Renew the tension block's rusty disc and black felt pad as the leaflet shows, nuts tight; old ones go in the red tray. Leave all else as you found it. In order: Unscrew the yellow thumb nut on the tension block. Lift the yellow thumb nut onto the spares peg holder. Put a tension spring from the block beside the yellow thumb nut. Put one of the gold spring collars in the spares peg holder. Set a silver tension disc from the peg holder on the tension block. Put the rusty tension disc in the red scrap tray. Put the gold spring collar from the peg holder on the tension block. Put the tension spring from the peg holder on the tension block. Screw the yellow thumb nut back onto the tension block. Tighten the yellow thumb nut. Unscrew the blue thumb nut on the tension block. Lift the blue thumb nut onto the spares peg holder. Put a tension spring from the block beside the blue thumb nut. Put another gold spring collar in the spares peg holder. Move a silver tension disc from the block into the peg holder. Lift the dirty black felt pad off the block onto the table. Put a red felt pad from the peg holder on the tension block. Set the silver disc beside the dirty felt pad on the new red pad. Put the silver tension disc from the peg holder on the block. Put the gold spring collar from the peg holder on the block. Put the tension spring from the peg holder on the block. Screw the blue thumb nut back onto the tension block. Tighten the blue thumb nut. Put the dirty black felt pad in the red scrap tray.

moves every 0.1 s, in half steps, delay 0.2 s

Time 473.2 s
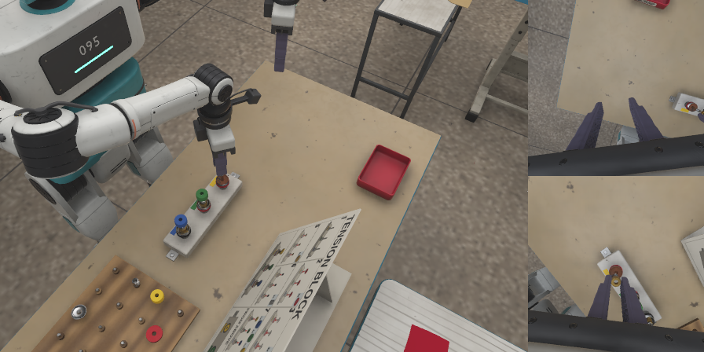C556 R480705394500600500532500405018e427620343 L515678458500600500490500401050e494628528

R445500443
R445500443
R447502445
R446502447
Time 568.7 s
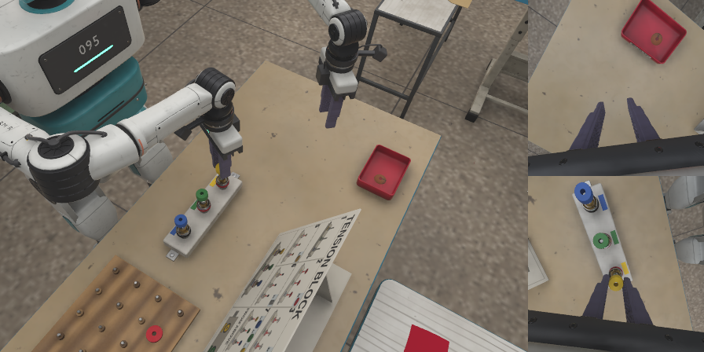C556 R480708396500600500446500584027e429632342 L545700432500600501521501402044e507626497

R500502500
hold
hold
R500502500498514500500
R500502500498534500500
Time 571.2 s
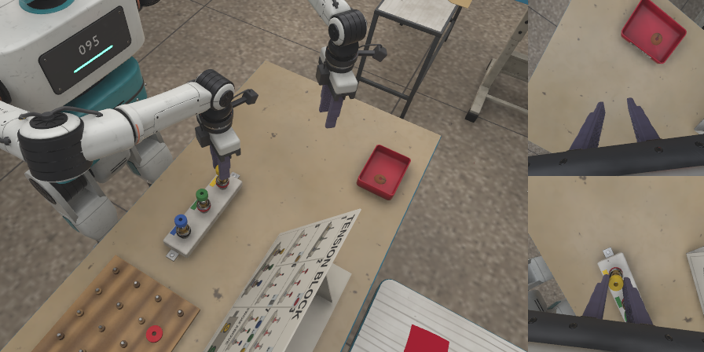C556 R481709395500600500538500408027e429622345 L545700432501600501521501402044e507626496

R500502500500602500500
R500502500500604500500
R500502500500604500500
R500502500500604500500
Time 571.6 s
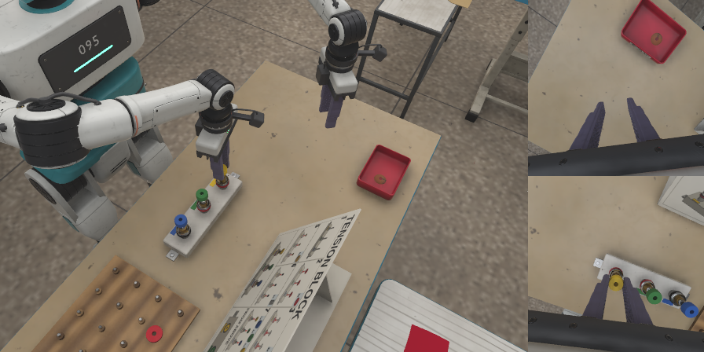C556 R480709395500600500462500408027e429618347 L545700432501600501521501402044e507626496

R500502500500602500500
R500502498500602500500
R500502498500604500500
R500502500500602500500
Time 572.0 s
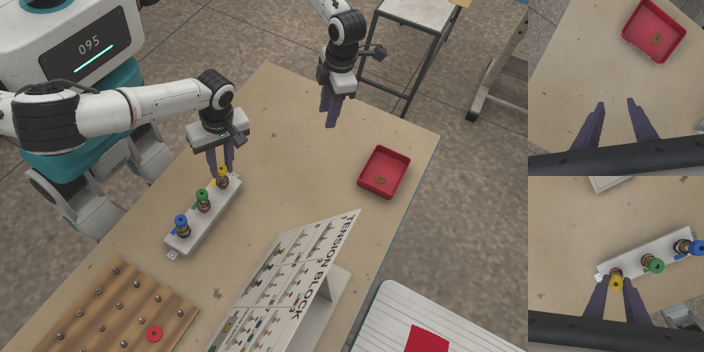C556 R480709395500600500407500462027e428614350 L545700432501600501521501402044e507626496

R500504500500592500500
R500504500500578500500
R500504500500560500500
R500502500500542500500
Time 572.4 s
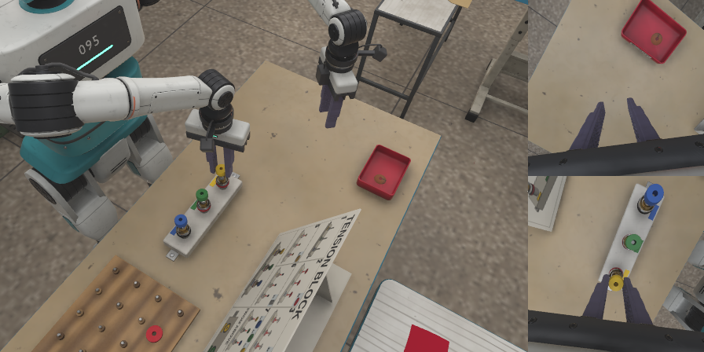C556 R480710396500600500407500536027e428609353 L545700432501600501521501402044e507626496

R500502500500522500500
hold
hold
R500502500500498500514
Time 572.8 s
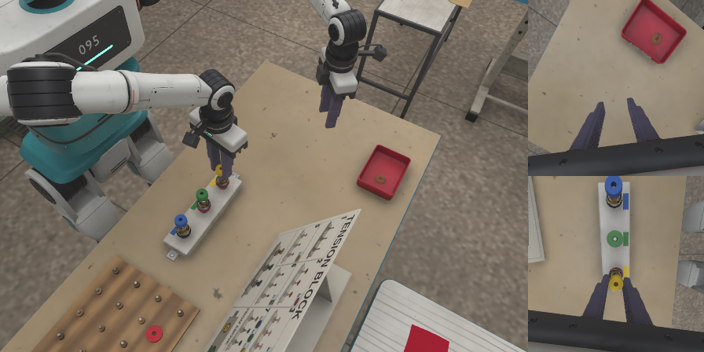C556 R480710396500600500424500565027e428607355 L545700432501600501521501402044e507626496

R500502500500498500510
hold
hold
R500500500500498500500
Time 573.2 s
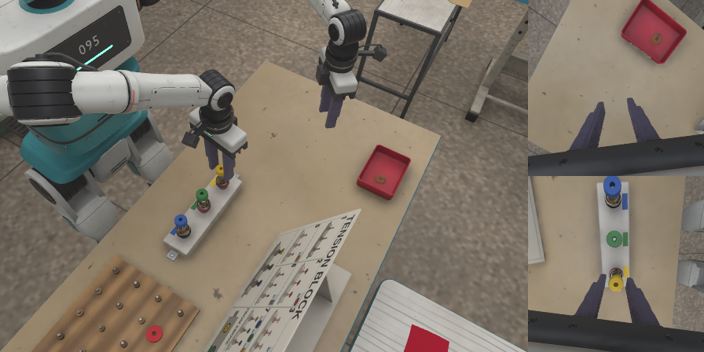C556 R480710396500600500424500565041e428607355 L545700432501600501521501402044e507626496

R500500500500484500500
R500500500500468500500
R500498500500448500500
R500498500500430500500
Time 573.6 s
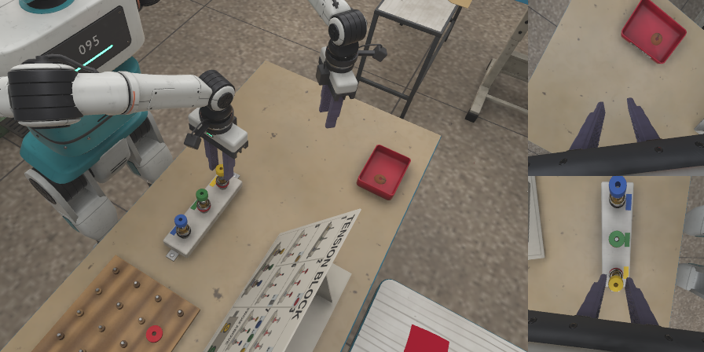C556 R480710396500600500419500558037e428607355 L545700432501600501521501402044e507626497

R500500500500412500500
R502500500500402500500
R500500500500398500500
R500500500500398500500
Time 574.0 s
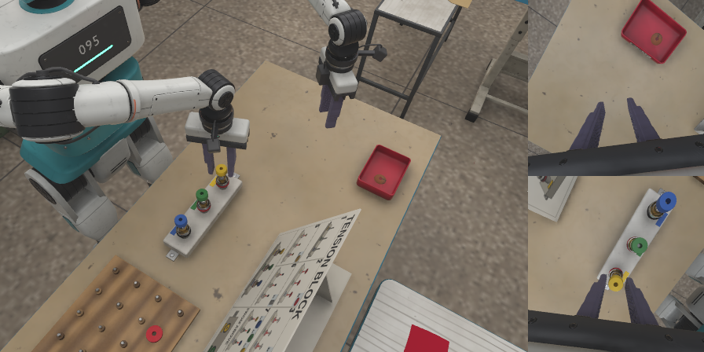C556 R480710395500600500400500504037e428611352 L545700432501600501521501402044e507626497

R500500498500398500500e501516488
R500500498500398500500e500514490
R500500500500396500500
R498502502500396500500
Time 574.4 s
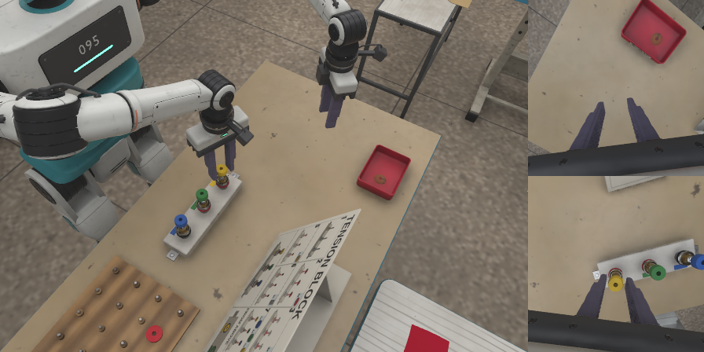C556 R480710395500600500426500433037e429615349 L545700432501600501521501402044e507626497

R500500500500398500500
R500500500500398500500
R500500500502398500500
R500502502502396500500
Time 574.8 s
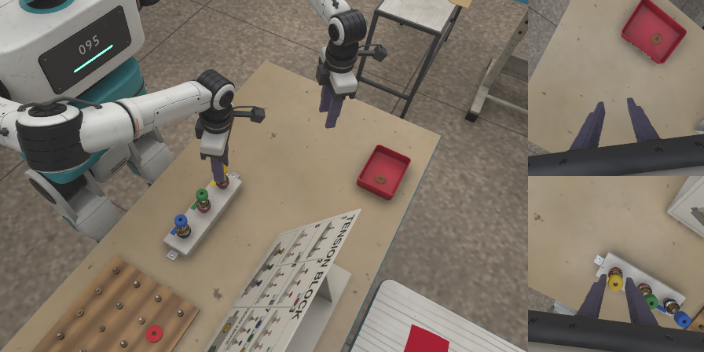C556 R481710395500600500496500400037e429620346 L545700432500600501521501402044e507626497

R500500500500396500500
R500500500500398500500
R500500500500398500500e500508498
R500500500500398500500
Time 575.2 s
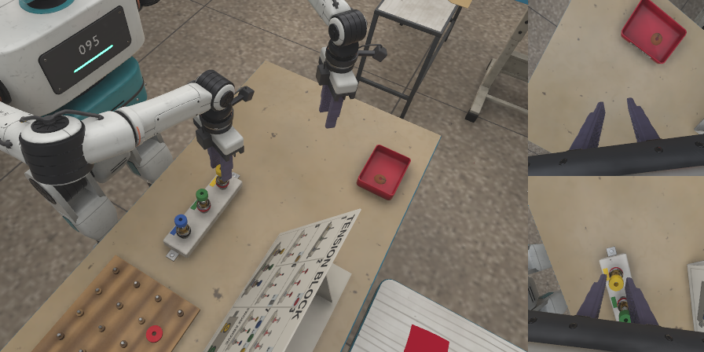C556 R481710395500600500568500427037e429624344 L545700432500600501521501402044e507626497

R500500500500396500500
R500500500500396500500
R500500500500398500500
R500502500500398500500
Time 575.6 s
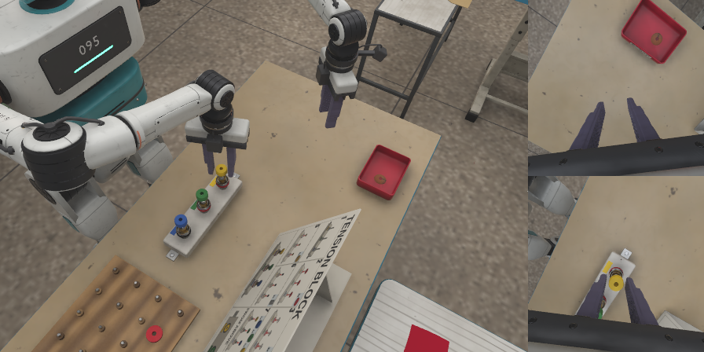C556 R481710396500600500600500497037e429627343 L545700432500600501521501402044e507626497

R500500500500398500500
R500500500500398500500
R500500500500396500500e500504500
R500500500500396500500
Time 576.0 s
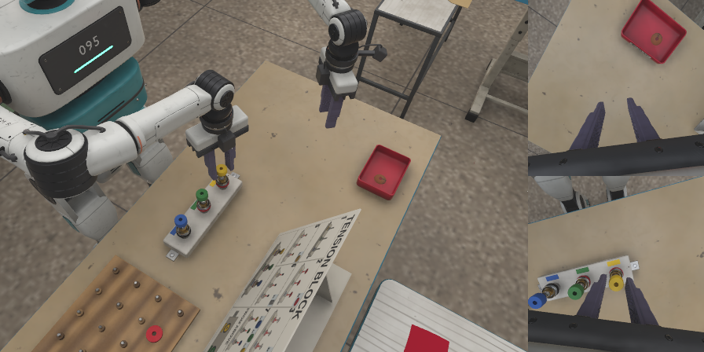C556 R481710396500600500573500568037e429630342 L545700432501600501521501402044e507626497

R500498500500398500500
R500500500500400500500
R500500500500408500500
R500500500498420500500
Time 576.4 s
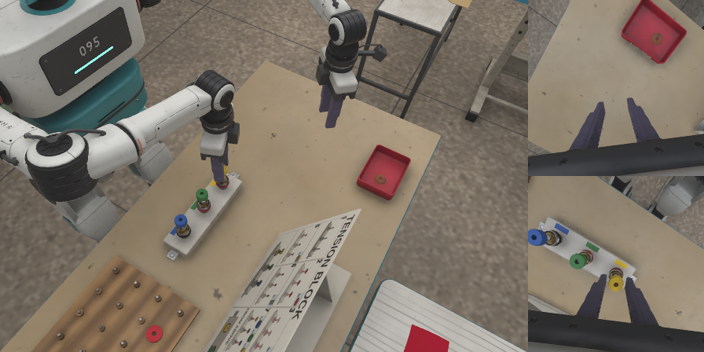C556 R480709396500600500504500600037e429631342 L545700432500600501521501402044e507627497

R500500500498440500500
R500500500500458500500
R500500500500478500500
hold
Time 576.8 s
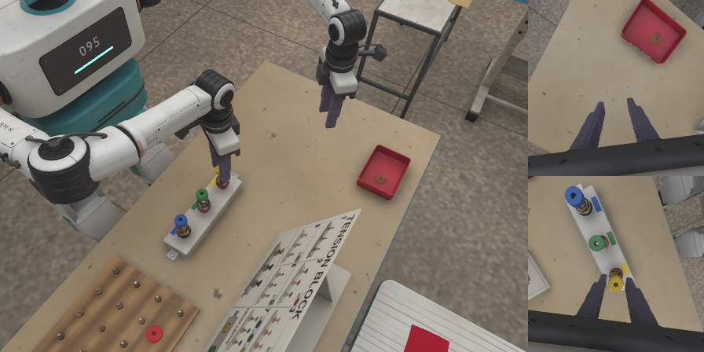C556 R480710396500600500451500587037e429633342 L545700432501600501521501402044e507627497

hold
R500500500500500500478
hold
hold
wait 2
